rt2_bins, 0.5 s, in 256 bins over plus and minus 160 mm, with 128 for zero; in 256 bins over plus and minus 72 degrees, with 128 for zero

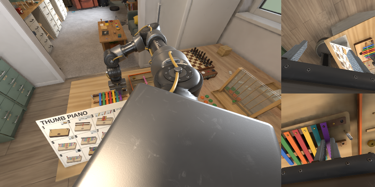R 417 -451 851, 0 0 -100, -79 -62 0, 13. L 624 108 1249, 0 0 -100, 0 -100 0, 110. Head -66 52. Camera 81 -69 1466, 25 -56 -79, -91 -41 0

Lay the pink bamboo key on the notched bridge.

0 128 128 130 128 128 128 190 128 128 128 128 128 128 0 128 128
